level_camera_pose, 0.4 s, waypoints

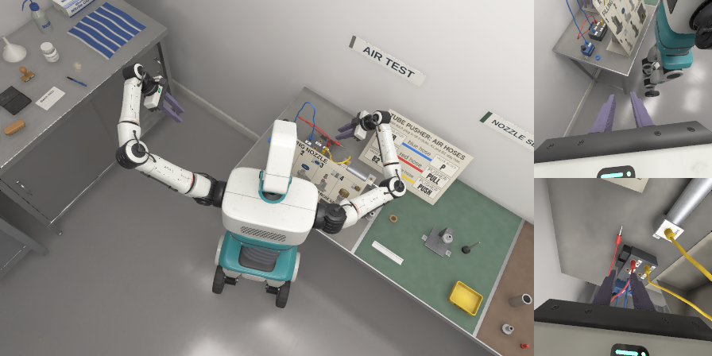R 472 1583 1016, -45 86 22, -34 6 -94, 34. L -245 1357 928, 51 86 -6, -11 0 -99, 35. Base. Camera 2592, 7 90 44, 100 -8 0
R618896504455586522466506406034 L439839482551586494489500401035 B500500500

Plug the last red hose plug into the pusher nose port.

R620898506475593527459515410034 L439839482552585494489500401035
